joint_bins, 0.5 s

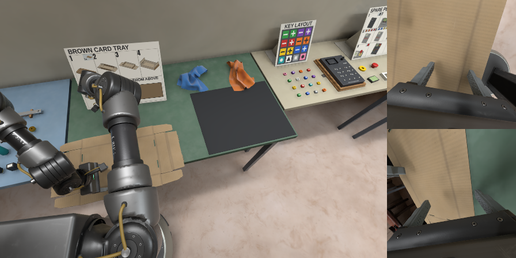R joints 98 -5 -134 60 -72 51 51, 519 -112 832, -47 -6 -88, 88 11 -47, 108. L joints 98 -16 -116 128 -64 -29 147, 312 -50 817, 23 -23 -95, -97 -14 -20, 80. Torso joints 678. Base. Camera 85 -363 1606, 47 -9 -88, -12 -99 4

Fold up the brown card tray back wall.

125 122 118 117 128 139 122 250 121 128 123 124 129 123 124 185 128 128 128 128
